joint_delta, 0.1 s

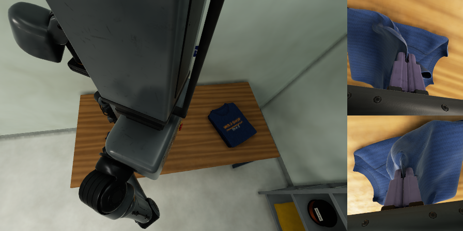R joints 65 28 -110 95 -61 -17 30, 332 -126 164, -14 3 -99, -81 -58 10, 5. L joints -27 9 -33 117 9 -86 -29, 210 62 177, -1 -14 -99, 80 59 -9, 4. Torso joints 688. Base. Camera -116 201 1271, 10 -44 -89, -93 -37 8

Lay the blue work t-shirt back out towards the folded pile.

R510552506575499489509499 L514559421547523493568499 B500500500
